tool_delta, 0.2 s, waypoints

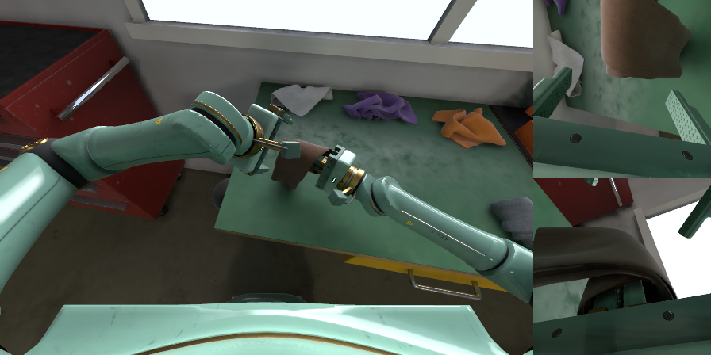R 82 373 314, -80 1 60, 6 -99 10, 5. L 19 329 299, 43 73 54, -44 69 -58, 109. Base. Head 0 57. Camera 1281, 0 84 54, 100 0 0

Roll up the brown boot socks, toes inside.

R500500500500500500495 L507500525503499500500 B500500500 E501500
